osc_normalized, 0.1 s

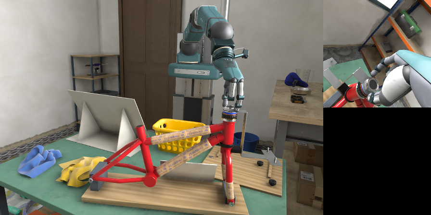R 756 352 1069, -1 0 -100, 90 43 0, 21, tips 7 21 124, 25 70 125, 6 44 70. Base. Camera 1447 431 1234, -89 -39 -26, -40 92 2

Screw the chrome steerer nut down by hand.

[0.000, 0.000, 0.000, 0.000, 0.000, 0.000, 0.83, 0.011, 0.013, 0.000, -0.010, -0.015, 0.001, 0.000, 0.000, 0.000, 0.000, 0.000, 0.000]
